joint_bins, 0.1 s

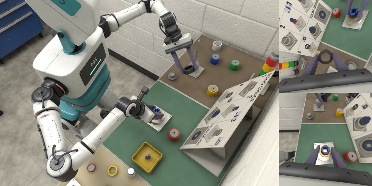R joints 90 46 -86 118 -95 58 13, 463 -36 64, 28 52 -81, 88 -48 0, 48. L joints 96 56 -76 111 -98 77 158, 546 196 152, 52 -24 -82, -85 -26 -46, 58. Torso joints 229. Camera 661 -535 970, -29 51 -81, 92 39 -8

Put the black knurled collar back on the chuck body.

128 128 128 128 128 128 128 128 128 128 128 128 128 128 128 97 128
